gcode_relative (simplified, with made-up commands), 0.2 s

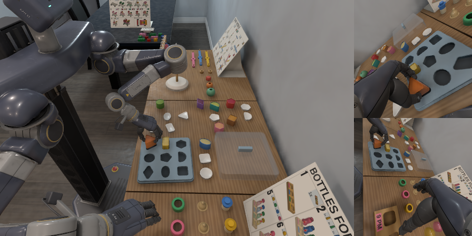R 400 -361 212, 0 0 -100, 50 86 0, 96, tips 15 -12 123, 21 106 124, 4 106 125, -13 107 122, -28 104 102. L 298 49 60, 2 0 -100, -97 -23 -1, 36, tips 15 -21 124, 24 -70 125, 6 -75 125, -10 -43 56, -22 -41 51. Camera 564 -514 759, -17 71 -68, 97 22 -2

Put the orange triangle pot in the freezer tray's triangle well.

T2 G91 G1 X0.5 Y-0.5 Z-3.2 A0.0 B-0.3 C-0.3 S21.5
